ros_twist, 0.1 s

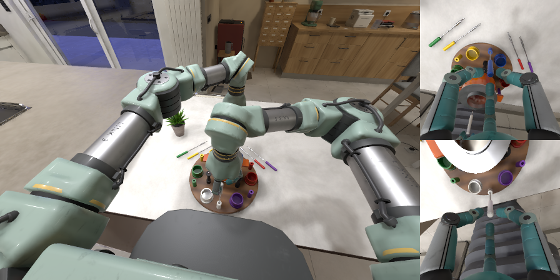R 326 11 243, 1 0 -100, -71 -70 0, 27, tips 0 -21 146, 19 11 146, -19 11 146. L 617 -4 243, 0 0 -100, 71 -71 0, 27, tips 0 21 146, 19 -11 146, -19 -11 146. Base. Camera 106 12 668, 68 11 -73, 16 -99 0

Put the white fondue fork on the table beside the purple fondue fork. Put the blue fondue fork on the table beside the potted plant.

right_twist: {linear: {x: 0.001, y: -0.001, z: -0.038}, angular: {x: 0.00, y: 0.00, z: 0.00}}
right_gripper: {position: 0.020}
right_thumb: {thumb_x: 0.000, thumb_y: -0.068, thumb_z: -0.003}
right_index: {index_x: 0.042, index_y: 0.027, index_z: -0.003}
right_middle: {middle_x: -0.040, middle_y: 0.026, middle_z: -0.003}
left_twist: {linear: {x: 0.000, y: 0.001, z: -0.037}, angular: {x: 0.00, y: 0.00, z: 0.00}}
left_gripper: {position: 0.019}
left_thumb: {thumb_x: 0.000, thumb_y: 0.048, thumb_z: -0.003}
left_index: {index_x: 0.050, index_y: -0.022, index_z: -0.003}
left_middle: {middle_x: -0.040, middle_y: -0.026, middle_z: -0.003}
cmd_vel: {linear: {x: 0.000, y: 0.000}, angular: {z: 0.00}}
